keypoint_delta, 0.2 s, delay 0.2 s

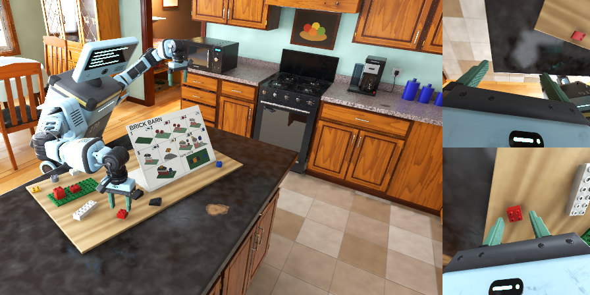R -327 770 931, 0 100 0, -98 0 18, 54. L -222 537 1823, 0 100 0, -62 0 -78, 110. Base. Camera 831, 3 47 88, 100 -7 0

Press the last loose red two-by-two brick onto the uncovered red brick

R502528500502499501502500501 L500500500 B500500500
